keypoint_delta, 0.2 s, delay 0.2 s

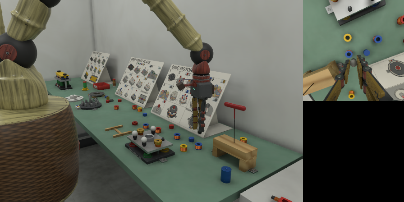R 185 359 885, 2 100 0, -22 0 98, 19. Base. Camera 449, 0 28 96, 100 1 0

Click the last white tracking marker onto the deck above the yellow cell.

R404478477498500519498500479
